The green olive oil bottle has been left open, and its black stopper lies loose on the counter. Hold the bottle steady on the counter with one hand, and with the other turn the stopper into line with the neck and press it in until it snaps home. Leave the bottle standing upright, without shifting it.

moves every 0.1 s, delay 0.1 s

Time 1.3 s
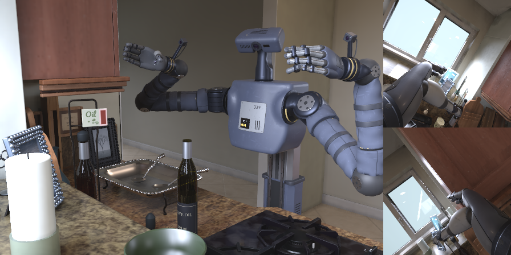C510 R459493566492498400408462508096t515488623i521606624m504606625r487607622l472604602e445544666 L563499495403515522526542587096t515512623i521394624m504394625r487393622l472396602e627583507

hold
R500497500 L500497500
R500491500e500491500 L500491500e500491500
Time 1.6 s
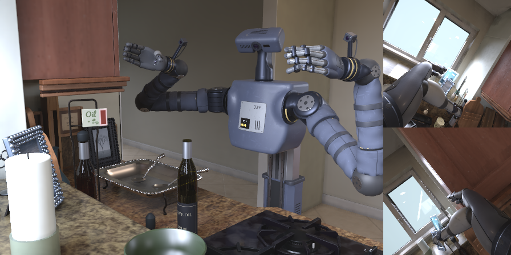C510 R459492565492498400408462508096t515488623i521606624m504606625r487607622l472604602e445544666 L563499495403515522526542587096t515512623i521394624m504394625r487393622l472396602e627583507

R500482500e500482500 L500482500e500482500
R501475501e500477500 L501475501e501476499
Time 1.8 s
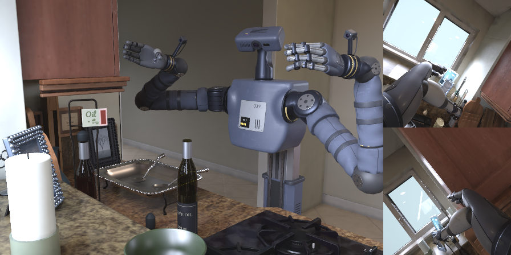C510 R458488565492498400408462508096t515488623i521606624m504606625r487607622l472604602e445541666 L563495494403515522526542587096t515512623i521394624m504394625r487393622l472396602e627579507

R501474501e500477498 L501474501e502474498
R500476501e500478499 L500476500e501476499
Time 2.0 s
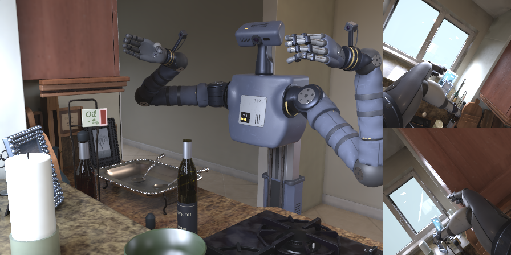C510 R459483566492498400408462508096t515488623i521606624m504606625r487607622l472604602e445535666 L563490495403515521526542587096t515512623i521394624m504394625r487393622l472396602e628574506

R500478500e500478500 L499479500e500479500
R500482500e500480501 L500482500e499482501
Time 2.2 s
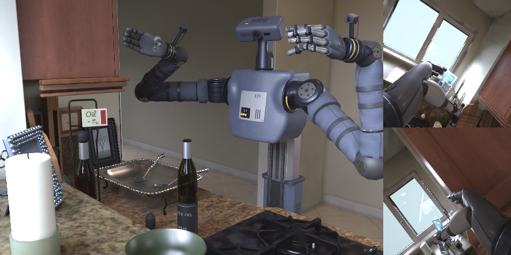C510 R459478566492498400408462508096t515488623i521606624m504606625r487607622l472604602e445531666 L563485495403515522526542587096t515512623i521394624m504394625r487393622l472396602e628569506

R500488500e500485503 L500488500e497489503
hold
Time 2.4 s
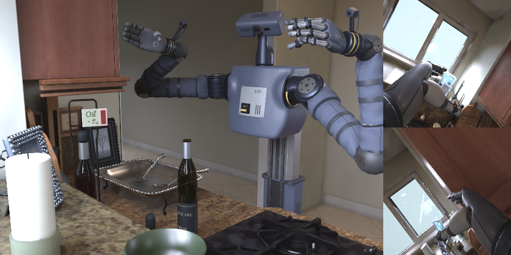C510 R459475565492498400408462508096t515488623i521606624m504606625r487607622l472604602e445529666 L563482495403515521526542587096t515512623i521394624m504394625r487393622l472396602e628567506

hold
hold
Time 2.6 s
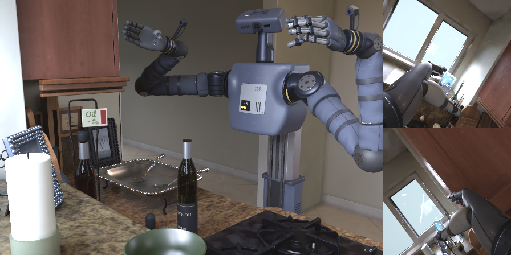C510 R459475566492498400408462508096t515488623i521606624m504606625r487607622l472604602e445527666 L563482495403515522526542587096t515512623i521394624m504394625r487393622l472396602e627566507

hold
hold
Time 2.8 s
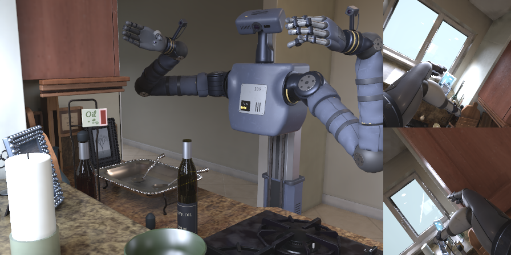C510 R459475565492498400408462508096t515488623i521606624m504606625r487607622l472604602e445527666 L563482494403515522526542587096t515512623i521394624m504394625r487393622l472396602e627566507

R507505495501499500500 L497507500
R514511489502498500500t500504501i500496501m500496500r500496500l500497502 L493515499501499499500
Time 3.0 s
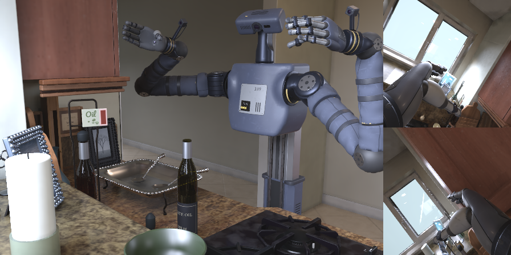C510 R459475565492498400408462508096t515488623i521606624m504606625r487607622l472604602e445527666 L563482494403515521526542587096t515512623i521394624m504394625r487393622l472396602e627566507

R520520481505497501500t500511501i500488501m500488500r500488500l500491505 L489524498502498499500
R523527476507496501500i500488501m500488500r500488500e498504479 L487529497503498498500
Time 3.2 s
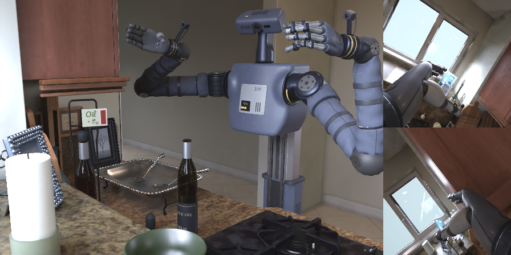C510 R464480561494502400408461505094t515492624i521600625m504602625r488602622l472601604e444528661 L560488494403515520525541588096t515512623i521394624m504394625r487393622l472396602e626571510

R523534474509494501500t500513500i500488500m500488500r500488500l501491504 L485533497503498498500
R521537474510492501500t500509500i500494500r500494500l501492503 L484536498504497498500
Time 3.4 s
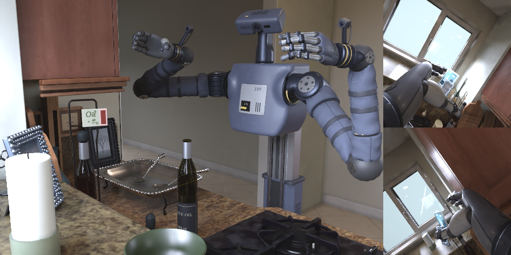C510 R469487556498508400408461499078t515500624i521592626m504594625r488594622l472595607e444529657 L557495493403516519524538589096t515512623i521394624m504394625r487393622l472396602e624576514

R518541475512491502500t500512501i500494500r500494500 L482538499504497497500
R514543477513491502500t500504500i500498500m500497500r500497500l500495501e502510493 L481538500504497497500
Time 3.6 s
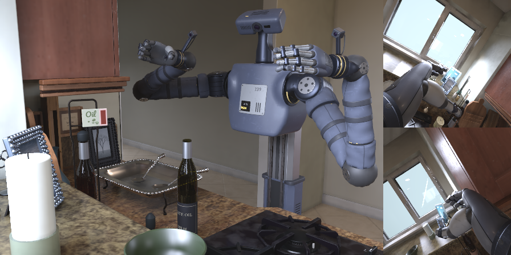C510 R472494551503514401409460492070t515505624i521589626m504591625r488591622l473591608e444531655 L555501493403517518523536591096t515512623i521394624m504394625r487393622l472396602e623579516

R509545478513491502500t500505500i500498500m500499500r500495500e501510500 L481538500504496497500
R506547478513491501500t501519498i500491500m500494500r500497500e501509501 L482539500505496497500
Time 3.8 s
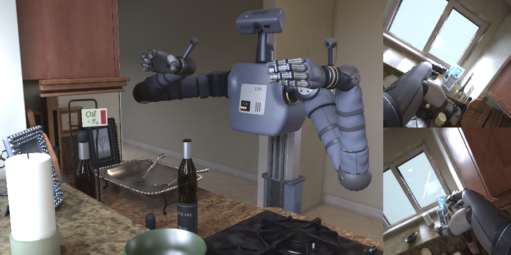C510 R476503547509523403410460482064t515509625i521587626m504589625r488589622l473588609e445534653 L550509493403518516521533592096t515512623i521394624m504394625r487393622l472396602e622585521

R503547479514491502500t500499500i500498500m500497500e501508501 L482539500505496497500
R501547479515490502500t500507500i500494500m500496500e501506501 L481539500505496496500
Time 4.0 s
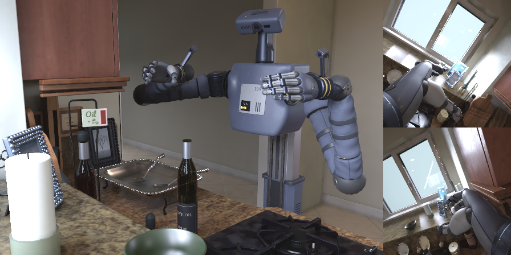C510 R477514542515533407412461472052t516517624i521583626m504587625r488586622l473588609e445536653 L546518492403520514519528594096t515512623i521394624m504394625r487393622l472396602e621590527

R499548480515489502500t499489500i500503500m500499500e501504502 L481539502505496496500
R497548481515490502500e500502500 L481538503506496497500
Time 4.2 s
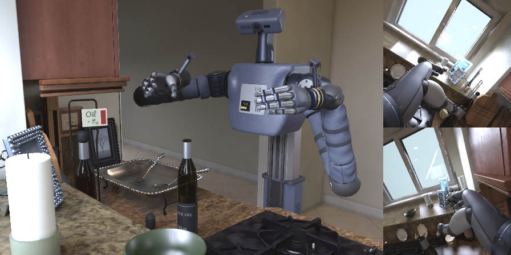C510 R477525537521543412415463461053t515515625i521582626m504585625r488586622l473588609e445537653 L542526492403522512517525595096t515512623i521394624m504394625r487393622l472396602e620594533

R495549483515490502500e500501498 L481538503506495497500
R493549483515490502500e500499495 L481538502505495496500
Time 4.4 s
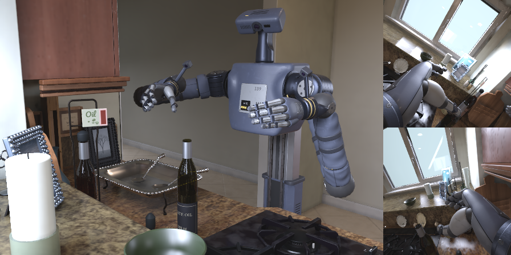C510 R477538533528555422420468449060t515509624i521585626m504585625r488586622l473588609e445538653 L537536493403524509514519597096t515512623i521394624m504394625r487393622l472396602e617599543

R492549483515490502500e500497492 L481539503505496496500
R491548483514490502500e500495489 L481539504505496496500
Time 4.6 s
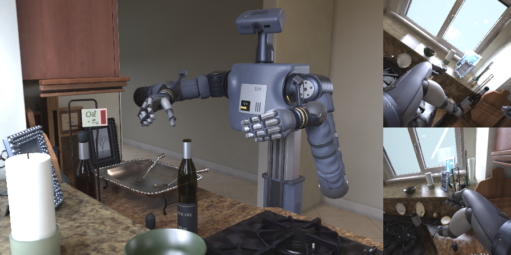C510 R476547530532562428424471442061t515509624i521585626m504585625r488586622l473588609e445538652 L534543493404526507512516598096t515512623i521394624m504394625r487393622l472396602e616601546

R490548484514490502500 L481539504505496497500
R489549485514491502500 L480538505505496497500e502505521
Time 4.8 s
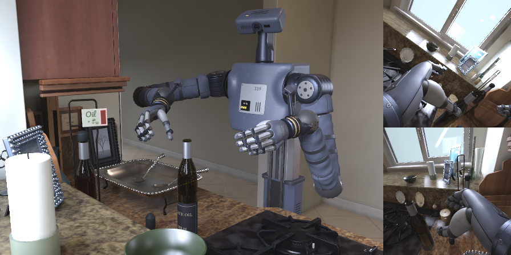C510 R473560526537571440430478432061t515508624i521585626m504585625r488586622l473588609e446537648 L529553494404528505509511599096t515512623i521394624m504394625r487393622l472396602e613604556

R489549485513491502500 L480538506505496497500e512502512
R488549485512492502500 L481538505504497497500e509501512
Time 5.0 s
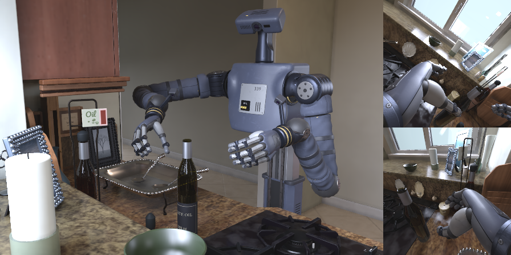C510 R471571524540577450436485425061t515508624i521585626m504585625r488586622l473588609e446536644 L525561495405530503506507600096t515512623i521394624m504394625r487393622l472396602e616604559

R487549485512492502500 L482537505504497497500e505501512
R487549486511493502500 L483534506504497498500e507500507
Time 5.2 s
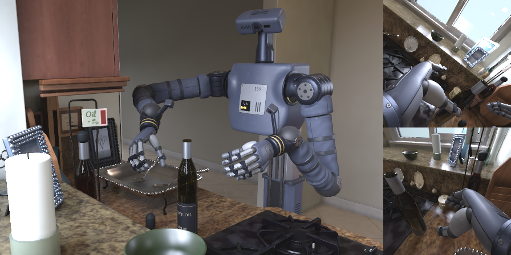C510 R469582521542581459441491420061t515508624i521585626m504585625r488586622l473588609e447535638 L521570496405532502504504600096t515512623i521394624m504394625r487393622l472396602e617605562

R487546488509494501500 L484531506503498498500e506500505
R488540490508495501500 L486527506502498498500e504500504
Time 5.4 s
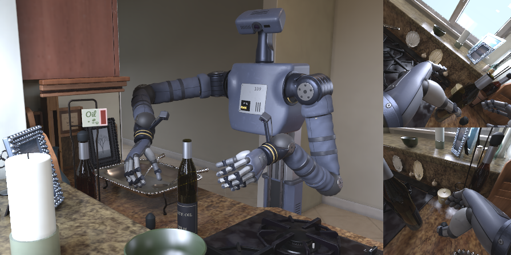C510 R466592518543584467444496417061t515508624i521585626m504585625r488586622l473588609e449535632 L517576497406533501502502600096t515512623i521394624m504394625r487393622l472396602e618605563

R491531492505497501500 L489522505502498499500e503499501
R494523494503498501500 L492517504e501500502
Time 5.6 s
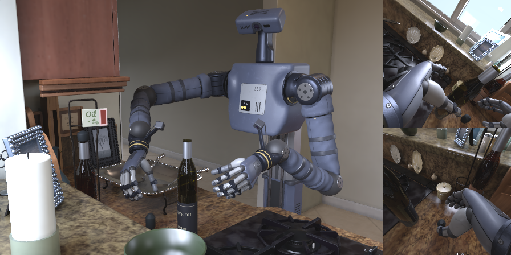C510 R464598517543586472447499415061t515508624i521585626m504585625r488586622l473588609e449536630 L515580498406534501501501600096t515512623i521394624m504394625r487393622l472396602e618605563

R497513498 L495509502
hold
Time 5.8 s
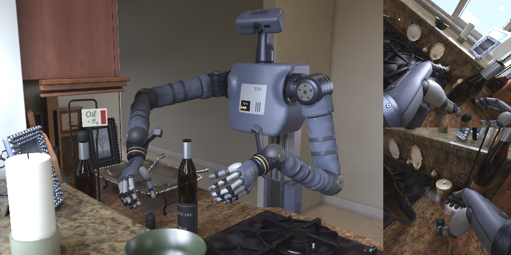C510 R463602516543586474448500415061t515508624i521585626m504585625r488586622l473588609e451539627 L513584499406534500500500600096t515512623i521394624m504394625r487393622l472396602e619605564

hold
hold
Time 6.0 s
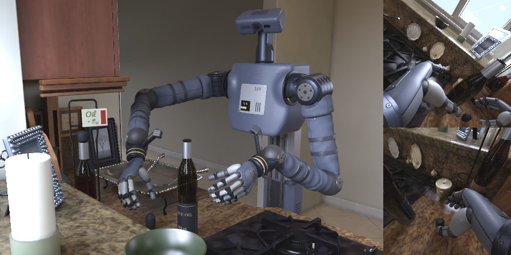C510 R463603516543586473448500415061t515508624i521585626m504585625r488586622l473588609e451539627 L513584499406534500500500600096t515512623i521394624m504394625r487393622l472396602e619605564

hold
hold
R502508500 L492503502e497500496
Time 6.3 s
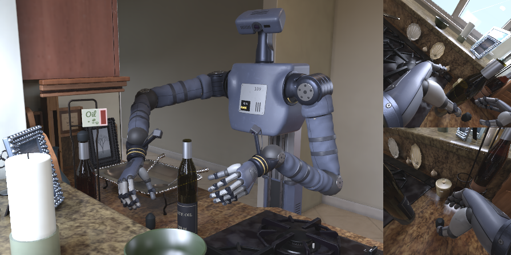C510 R463602516543586473448500415061t515508624i521585626m504585625r488586622l473588609e451539627 L513584499406534500500500600096t515512623i521394624m504394625r487393622l472396602e618605564

R504516501 L483507503e493500493
R506524501 L475510504e486501493
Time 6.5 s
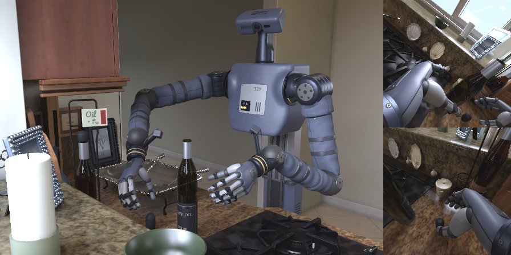C510 R464605516543586474448500415061t515508624i521585626m504585625r488586622l473588609e452540626 L511585499406534500501500600096t515512623i521394624m504394625r487393622l472396602e617605562

R506527500t500505500i500496500m500496500r500496500l500495500 L472511503t500496501i500504501m500504500r500504500l500503502e484500490
R506526499r500495500 L473510503m500505500r500505500e486499488
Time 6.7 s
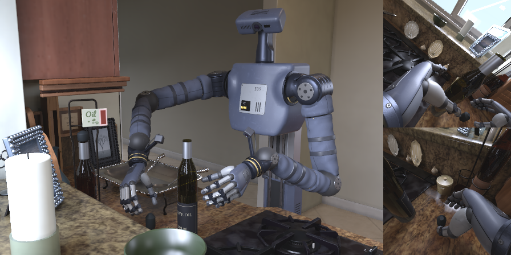C510 R465608516543586473447500415061t515508624i521585626m504585625r488586622l473588609e452542626 L507586500406534500501500600096t515512623i521394624m504394625r487393622l472396602e615605562

R504521498t500502500i500501500m500499500 L478508501i500505501m500505500r500505500l500503502e488498488
R503517498t501510500i500496500m500498500 L484506501t500494500i500506500m500505500r500505500l500504502e489500493
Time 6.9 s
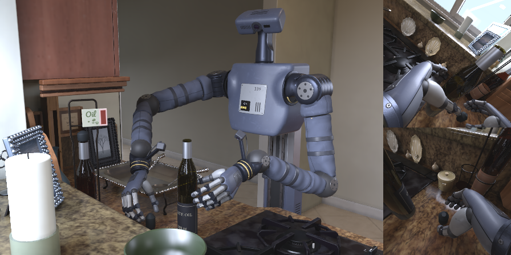C510 R466614516543586473447500415056t515512624i521582626m504582625r488583622l473583609e453545625 L501589500406534500500500600096t515509624i521398625m504397625r488397622l472398603e612605559

R503512499t501500500i500499500m500499500 L488505501m500505500r500505500e490501498
R502506500t501508499i500494499m500497499 L493502501t500493501i500502500m500502500l500503502e493500500
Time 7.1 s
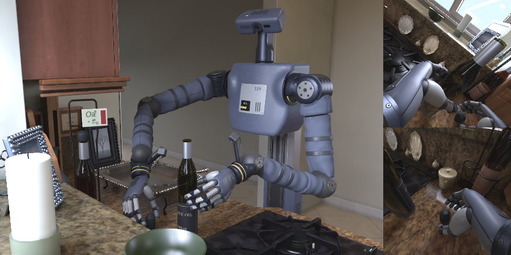C510 R467619515543586473447500415051t515516624i521581626m504582625r488581622l473583609e455548623 L497590500406534500500500600089t515505624i521402626m504400625r488400622l472400605e609605557

Rt500497500i500500499m500499500 Lt500481501i500509501m500506500e498499500
Ri500501500 Lt499500500i500501500m500501500
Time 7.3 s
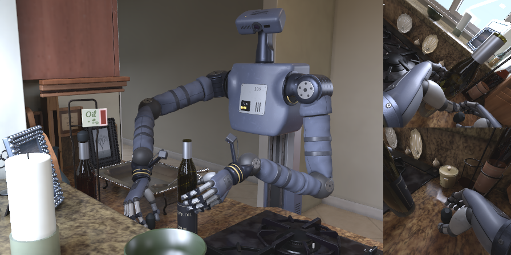C510 R467620515543586473448500415047t516517624i521579625m504580625r488581622l473583609e455548623 L495591501406534500500500600084t515502625i521403625m504402625r488403622l472402606e608605557

Rt499502500i500496500m500496500r500496500l500495500 Lt500499499i500503500m500504500r500504500l500503501
Rt500511500i500489500m500488500r500488500l500487500 Lt500497499i500507499m500510500r500512500l500509503
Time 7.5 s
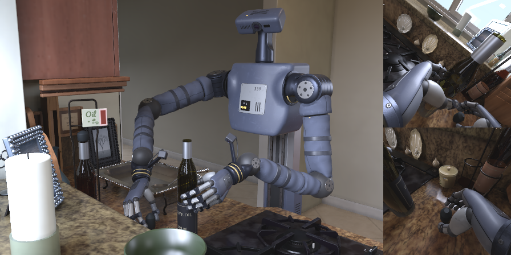C510 R467619515543586473447500415050t515515624i521580625m504580625r488581622l473583609e455548623 L495591501406534500500500600074t515495625i521408626m504405625r488403622l472404607e609605557

R500500500i500488500m500488500r500488500l500487500 Lt500491500i500510500m500512500r500512500l500512502
Rt500510500i500489500m500488500r500488500l500487500 Lt500488500i500511500m500512500r500512500l500512501
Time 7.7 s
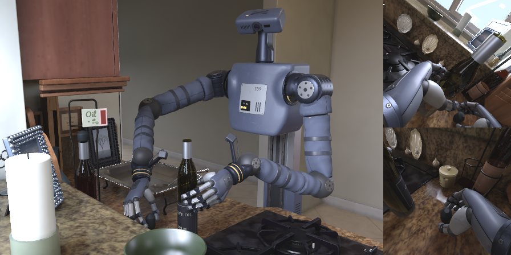C510 R467619515543586473447500415036t515521624i521573625m504573625r488574622l472574609e455548623 L496591501406534500500500600069t515495624i521411625m504410625r488410622l473412609e609605557

Rt500509500i500490500m500490500r500489500l500495500 L500500500t500489500i500512500m500512500r500512500l500508499
Rt500505500i500496500m500498500r500495500l500495500 Lt500501500i500502500m500503500r500506500l500502499
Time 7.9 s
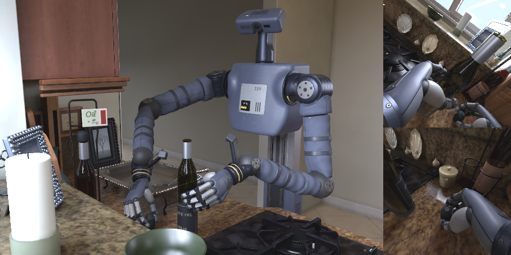C510 R467620515543586473447500415027t515526624i521568625m504568625r488569622l472569609e455548623 L495591501406534500500500600059t515489625i521416626m504416625r488415622l473418610e609605557

Rt500506498m500498499r500495500l500497500 Lt501493499i500503499r500503500
Rt502523492i499490496m500495497 Lt502475495i500509498m500503498r500503500
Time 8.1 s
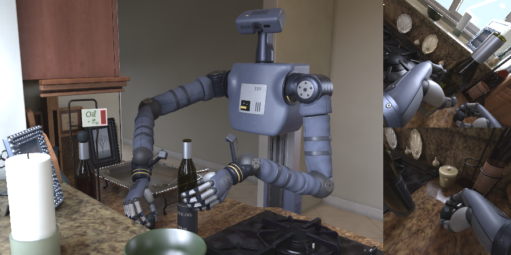C510 R467619515543586473447500415024t515526625i521565626m504566626r488563622l472566609e455548623 L495591501406534500500500600053t515488625i521421626m504420626r488421622l473421609e609605557

Rt504536484i499481493m500489495 Lt503459489i499519497m500509498r500506499
Rt505539481i499478491m501487494 Lt503460488i499520496r500507499
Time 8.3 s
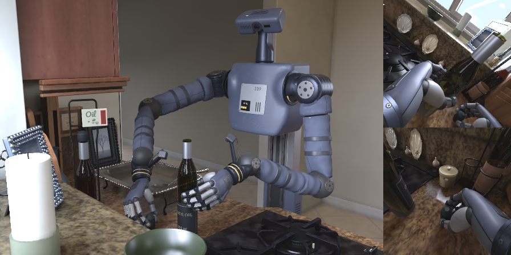C510 R467620515543586473447500415023t515528624i521566626m504567626r488562622l472564609e455548623 L495591501406534500501500600051t515486624i521420625m504419625r488421622l473420609e609605557

Rt503532487i499480493m501487495r500498500l500498500 Lt503458486i499526495m500515497l500503500
Rt502525490i499482494m501488496 Lt503458486l500506500
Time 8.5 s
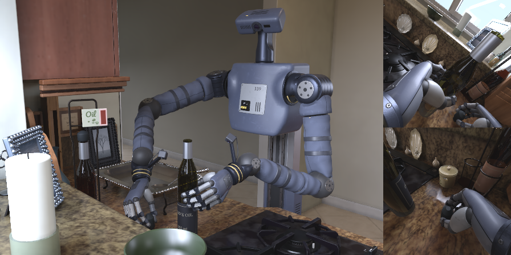C510 R467620515543586473447500415021t516530623i521566625m503567625r488561622l472563609e455548623 L495591501406534500501501600049t516484624i521421625m504420625r487420622l473420609e609605557

Ll500505500
Rt502526490 Lt503461487i500523495m501513497
